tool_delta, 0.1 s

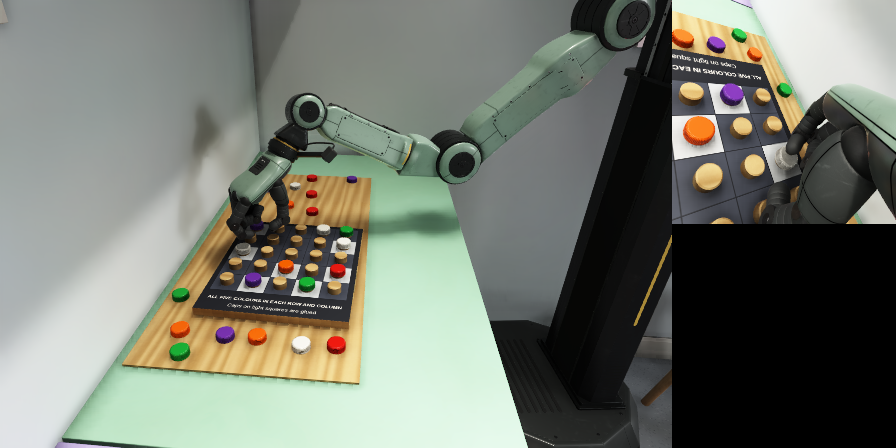R -148 468 802, -2 100 0, -79 -2 -61, 21, tips 22 28 129, 23 84 130, 8 53 89, -13 48 80. Base. Camera 527, 0 48 88, 100 -1 0

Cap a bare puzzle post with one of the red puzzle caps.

R474451501501501500501t500501500i500499500m500500500r500500500 B500500500
